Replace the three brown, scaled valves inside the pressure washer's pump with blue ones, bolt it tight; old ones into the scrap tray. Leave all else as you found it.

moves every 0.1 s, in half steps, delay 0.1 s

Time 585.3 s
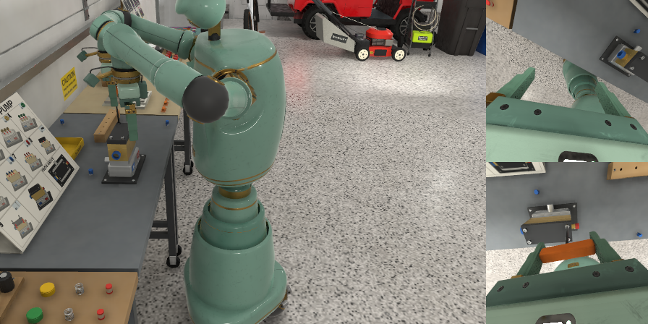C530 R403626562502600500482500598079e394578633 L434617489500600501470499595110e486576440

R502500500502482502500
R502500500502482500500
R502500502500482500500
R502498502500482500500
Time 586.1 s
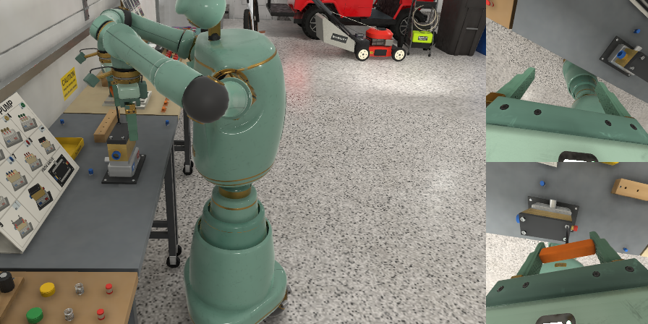C530 R404626562502600500456501590079e394577633 L434617489500600501470499595110e486576440

R502500500502482502500
R500498502500486500500
R500496502
R500492502
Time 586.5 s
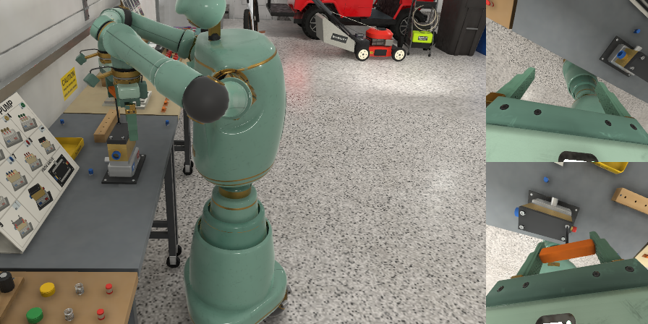C530 R404626562501600501445500583079e395576633 L434617488500600501470499595110e486576440

R500490500
R502492498
R501498496
R499500494
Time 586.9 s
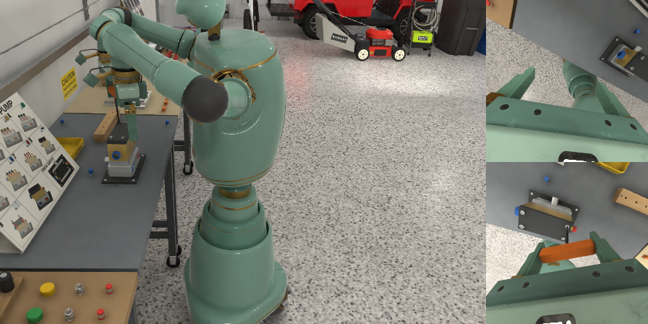C530 R404626562502600501445500583079e395576633 L434617489500600501470499595110e486576440

R497502494
R497502496
R498502502
hold
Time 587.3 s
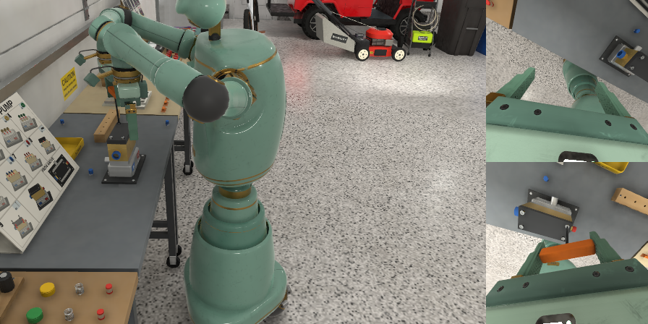C530 R404626561502600502445499583079e395575632 L434617489500600501470499595110e486576440

hold
R500504502
hold
hold
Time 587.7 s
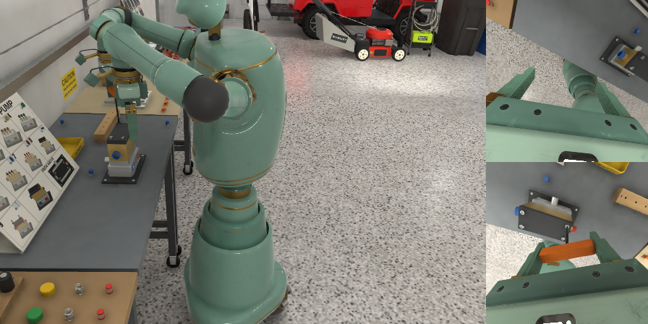C530 R404626562502600501445500583079e395576633 L435617489500600501470499595110e486576440

hold
R500504500500504500500
R502504500500510502500
R502504500500516502500
R500504500500518500500
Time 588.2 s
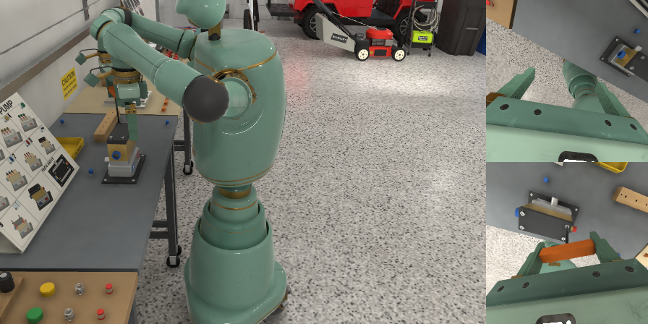C530 R404626562501600501448500585079e395576633 L434617489500600501470499595110e486576440

R498502502500518498500
R500498502500520500500
R500498502500520500500
R502498502500518500500
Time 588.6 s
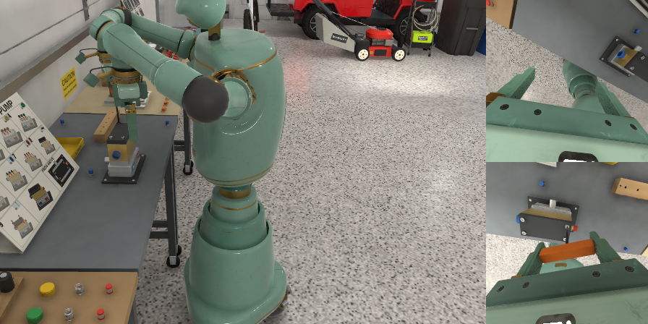C530 R404626562502600500460500592079e394577633 L434617489500600501470499595110e486576440

R502500502500518500500
R500500500502518500500
R502500500502518500500
R502500502500518500500
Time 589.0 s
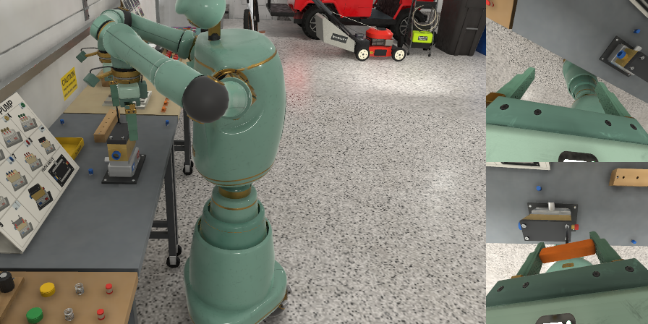C530 R404626562502600500473500596079e394577633 L434617489500600501470499595110e486576440

R502498502500514500500
R500496500
R500494500
R500490500
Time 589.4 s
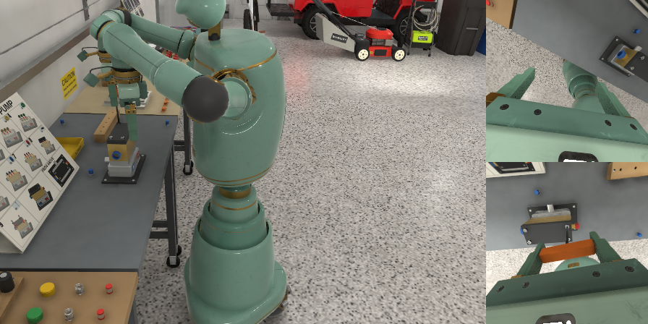C530 R404626562501600500483500598079e394578633 L434617489500600501470499595110e486576440

R500492500
R500500498
R497502496
R495502497
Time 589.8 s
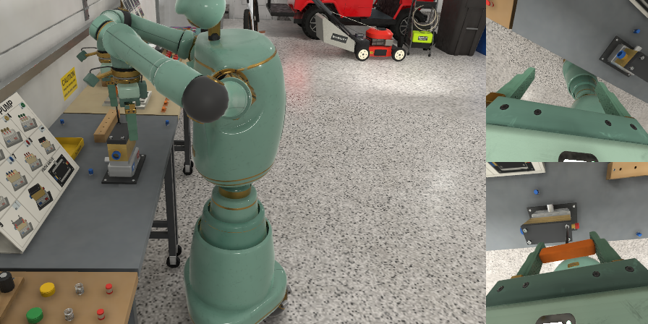C530 R403626562502600501483500599079e394577633 L434617489500600501470499595110e486576440

R502498502
R502498502
hold
hold
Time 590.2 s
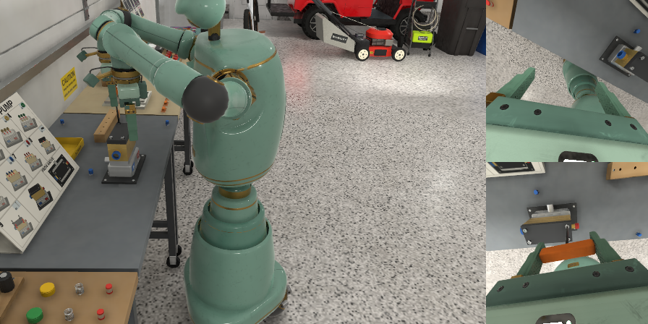C530 R403626562502600501483499598079e394577633 L434617489500600501470499595110e486576440

hold
R500500500500498500500
R502500502498494502500
R504500501499492504500
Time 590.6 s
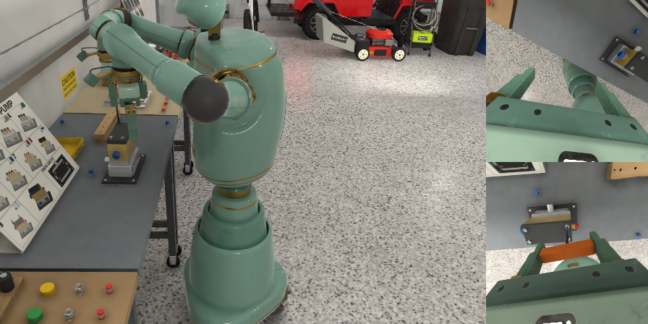C530 R404626562501600501482500598079e394577633 L434617489500600501470499595110e486576440

R504500501499494504500
hold
R502500500500498500500
hold
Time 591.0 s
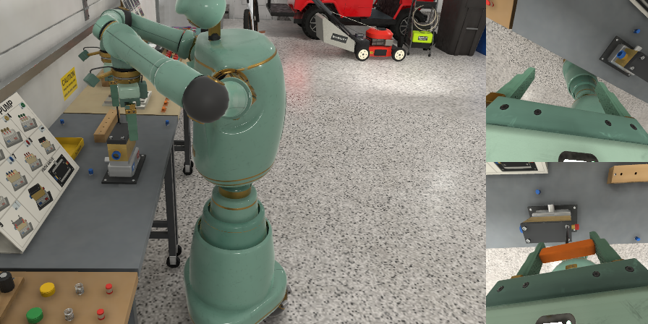C530 R404626562499600500478500598079e394577633 L434617489500600501470499595110e486576440

hold
R500500500500496498500
R500498500500492498500
hold
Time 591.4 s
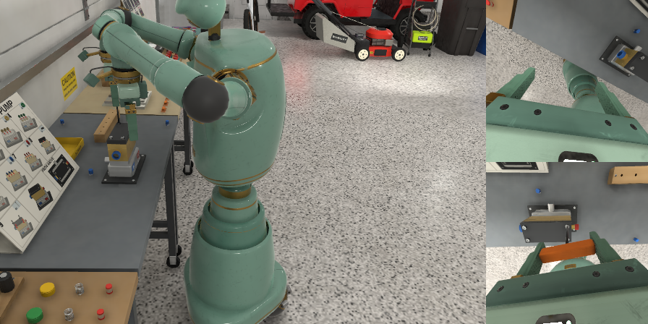C530 R404626562500600500475500597079e394577633 L434617489500600501470499595110e486576440

R502498502498498500500
hold
hold
R502500500500494500500
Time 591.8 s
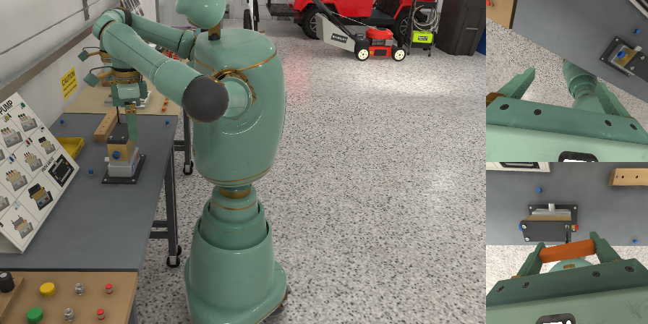C530 R404626562499600499474500596079e394577634 L434617489500600501470499595110e486576440

R502500500500490500500
hold
hold
R502498500500494500500
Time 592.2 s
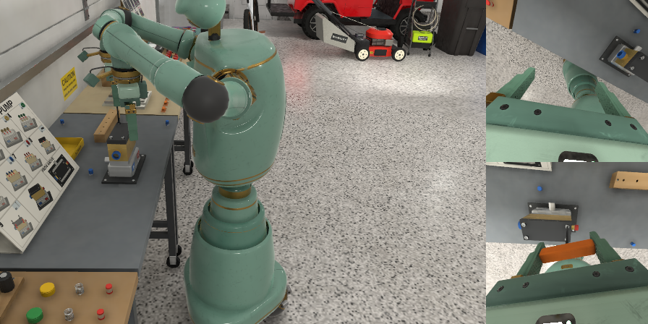C530 R404626562499600500469500595079e395577634 L434617489500600501470499595110e486576440

R502498500500490500500
hold
hold
R500500500500496498500
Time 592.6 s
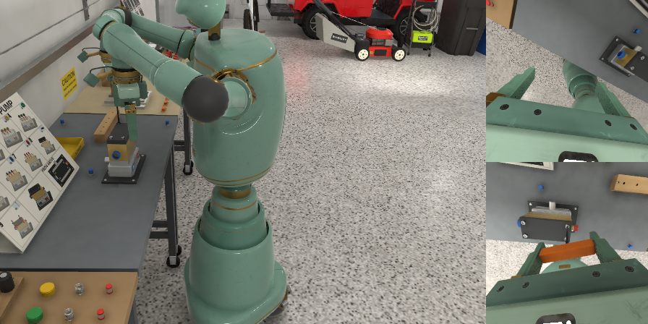C530 R404626562499600500465500594079e395576633 L434617489500600501470499595110e486576440

R500500500500492498500
R502500498500492500500
hold
R502498500
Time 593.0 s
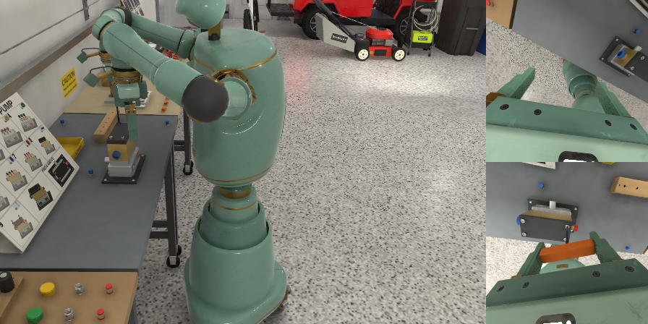C530 R404626562499600500461499592079e395576633 L434617489500600501470499595110e486576440

hold
hold
hold
R502498502498496500500
R502498502498492500500
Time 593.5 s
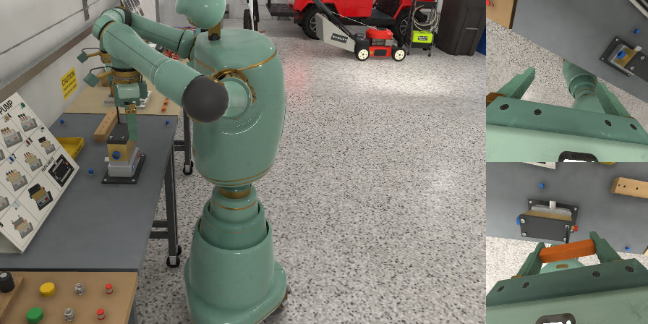C530 R404626562499600500461500592079e395576633 L434617489500600501470499595110e486576440

R502498500500494498500
hold
hold
hold
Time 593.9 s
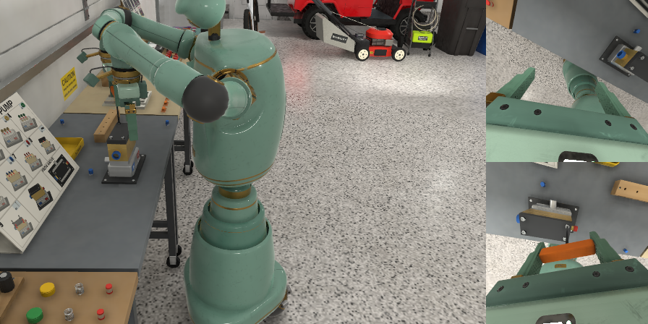C530 R404626562500600500457500590079e395576633 L434617489500600501470499595110e486576440

R502500500500494500500
R502500500500490500500
hold
hold
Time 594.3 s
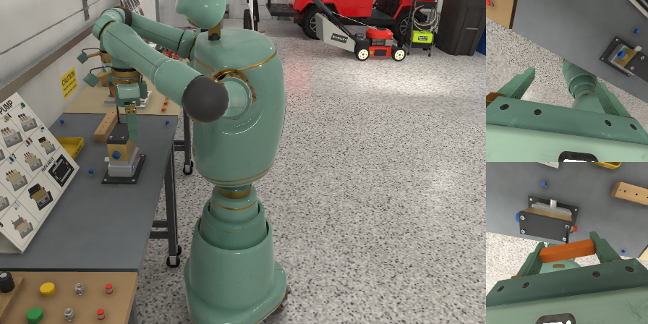C530 R404626562499600500454499589079e395576633 L434617489500600501470499595110e486576440

R500498502498494498500
R500498502498490498500
hold
hold
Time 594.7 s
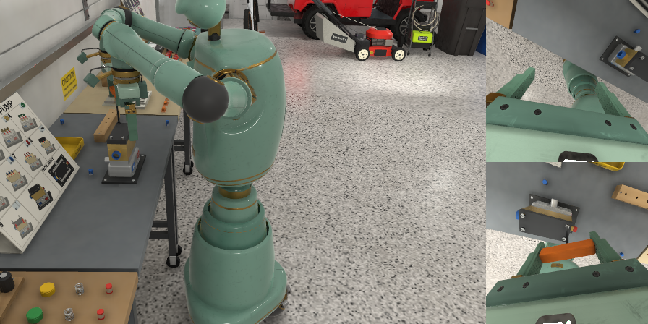C530 R404626562500600499450501587079e395576634 L434617489500600501470499595110e486576440

R502498500500496500500
R502498500500492500500
R502498500500494500500
hold
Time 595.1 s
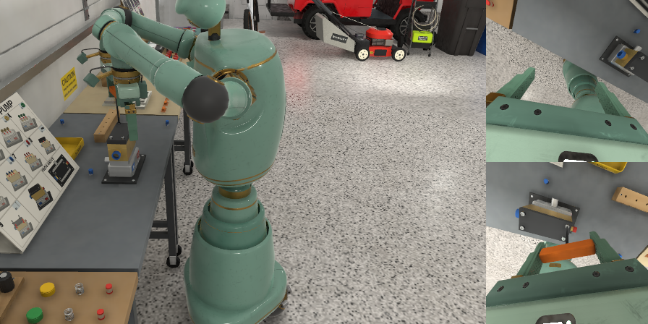C530 R404626562500600499447500585079e395576634 L434617489500600501470499595110e486576440

hold
R502498500500494500500
R502498500500490500500
hold
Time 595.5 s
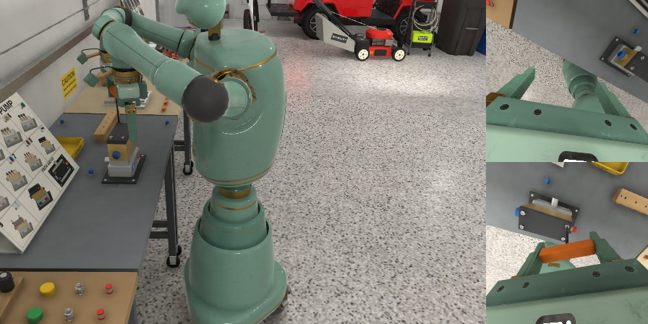C530 R404626562499600500445500583079e395576633 L434617489500600501470499595110e486576440

hold
R502498500500494500500
R502498500500490500500
R502498502498492500500
